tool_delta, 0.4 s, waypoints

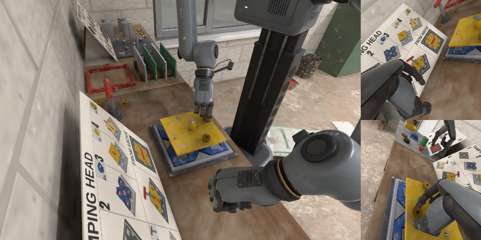R 100 463 545, 1 100 0, -11 0 -99, 9, tips 15 28 123, 25 64 124, 6 45 64, -14 43 56. L 112 409 202, 0 100 0, 97 0 -24, 24, tips 17 -19 124, 26 -74 125, 6 -44 75, -13 -41 66. Camera 1324, 2 66 75, 100 -2 0

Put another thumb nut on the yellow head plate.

R503498499499500573491t507517495i499486496m500500500r500500500 L500502500500500500501t500500500i500500500m500500500r500500500
